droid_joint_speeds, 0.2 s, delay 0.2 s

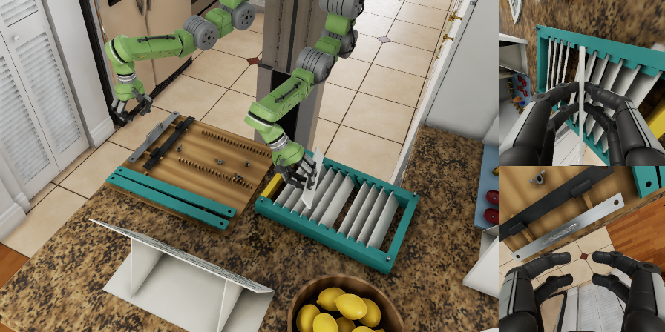R joints 20 -14 86 34 50 -134 55, 490 -347 114, 0 0 -100, 90 -43 0, 27, tips 18 -21 130, 18 22 131, -18 22 131, -18 -21 131. L joints -8 -12 87 22 96 128 -124, 510 293 122, -5 62 -78, 16 -77 -62, 1, tips 19 8 146, 18 -10 146, -18 -9 147, -18 8 146. Torso joints 838. Base. Camera 1348 476 1053, -63 -28 -72, -44 90 3

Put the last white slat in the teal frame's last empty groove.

[0.00, 0.00, 0.00, 0.00, 0.00, 0.00, 0.00, 0.79, 0.000, 0.000, 0.000, 0.000, 0.000, 0.000, 0.000, 0.000, 0.000, 0.000, 0.000, 0.000, 0.14, -0.08, -0.15, 0.09, 0.11, -0.38, -0.05, 1.00, 0.000, 0.000, 0.000, 0.000, 0.000, 0.000, 0.000, 0.000, 0.000, 0.000, 0.000, 0.000, 0.000, 0.000, 0.000, 0.00]
